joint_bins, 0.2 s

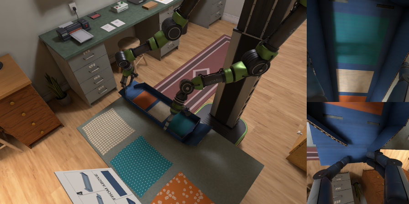R joints 30 30 44 -18 -90 -40, 544 -499 38, 27 2 -96, 93 23 27, 40, tips 0 -30 145, 12 27 146, -12 28 147. L joints -38 15 63 -33 -50 -124, 522 -61 31, 1 -1 -100, 100 5 1, 126, tips 0 103 127, 12 -104 127, -12 -104 127. Torso joints 788. Base. Camera 1009 341 950, -40 -50 -77, -72 69 -7

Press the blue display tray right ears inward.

128 125 137 129 122 127 86 128 128 128 128 129 128 128 128 128 128 128 128 128 128 128 255 128 128 128 128 128 128 128 128 128 128 128 128 128
